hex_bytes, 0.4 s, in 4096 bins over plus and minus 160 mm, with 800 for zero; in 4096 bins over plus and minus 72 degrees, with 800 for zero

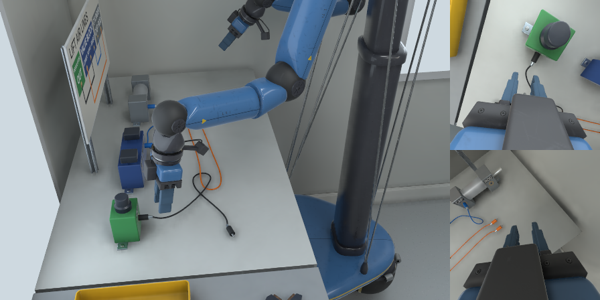R -14 624 1522, -57 79 23, 37 0 93, 30. L -164 719 812, -16 98 -6, -36 0 93, 30. Base. Camera 810, -2 58 82, 100 3 0

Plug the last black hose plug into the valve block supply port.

800800800800800800AF255368377F8B17FD3DEAF9800800800
